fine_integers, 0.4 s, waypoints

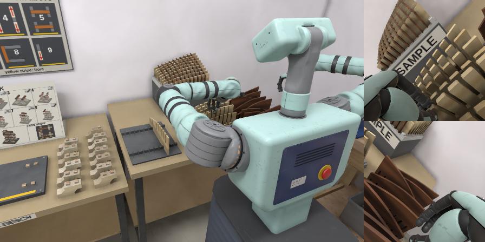R 448 -419 209, 0 0 -100, 100 0 0, 14, tips 12 26 104, 17 52 105, 3 52 105. L 515 -64 124, 9 -1 -100, -99 -13 -8, 2, tips 13 -31 104, 18 -44 106, 3 -46 106. Base. Camera -317 493 658, 77 -36 -52, -40 -91 4
44752,-41883,20878,-22244,-22163,36,1363,1230,2597,10447,1749,5200,10546,331,5239,10490,51454,-6449,12389,-23163,20435,-1098,152,1252,-3057,10435,1778,-4362,10586,314,-4577,10555,0,0,0

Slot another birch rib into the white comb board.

44745,-41897,20874,-22250,-22165,44,1356,1235,2594,10445,1747,5167,10545,329,5242,10486,51466,-6553,11876,-23165,20436,-1098,0,1443,-4106,10142,1700,-4052,10376,344,-4449,10425,1,-21,0
